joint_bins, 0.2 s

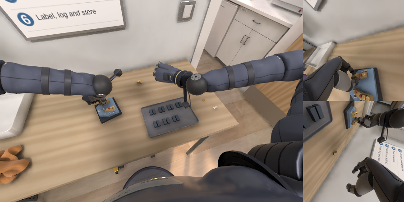R joints 102 61 -125 132 -8 -46 25, 548 -188 166, 89 -26 -37, 27 96 -3, 21, tips 15 22 125, 15 72 126, 6 44 74, -10 41 66, -21 39 59. L joints 102 23 -122 110 63 -86 135, 515 137 59, 0 0 -100, -72 -70 0, 3, tips 16 -35 124, 16 -60 126, 7 -45 63, -10 -43 56, -22 -42 51. Torso joints 730. Base. Camera 121 -19 551, 56 -15 -81, -26 -97 0

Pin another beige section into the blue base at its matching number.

128 128 128 128 128 128 128 57 128 128 128 128 128 128 128 128 128 128 128 128 128 128 128 127 123 126 128 124 124 133 0 128 128 128 128 128 128 128 128 128 128 128 128 128 128 128 128 128 128 128
